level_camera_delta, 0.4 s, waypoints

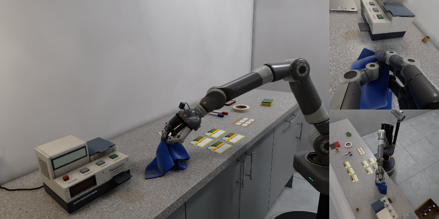R -17 432 955, -80 55 -24, -39 -17 90, 0, tips 0 -11 174, 30 -11 172, 0 13 181, -30 -4 175. Camera 545, -2 30 95, 100 6 0

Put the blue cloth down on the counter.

R504549504501504497499t500518490i500503501m500478490r500495497
